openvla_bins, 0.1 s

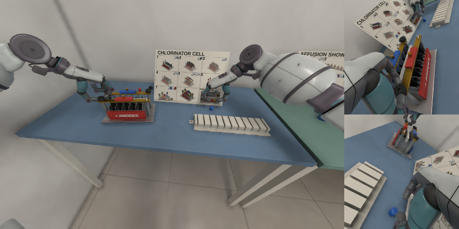R 227 -73 635, 1 76 65, -99 -11 13, 19, tips 25 31 133, 25 86 135, 9 54 93. L -336 -71 547, 1 76 65, -78 41 -47, 11, tips 25 -36 133, 27 -79 135, 9 -55 79. Camera 414, 0 -76 -65

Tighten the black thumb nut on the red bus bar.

128 128 128 128 128 128 41 128 128 128 128 128 128 128 128 128 128 128 128 128 129 129 0 128 128 128 128 128 128 128 128 128
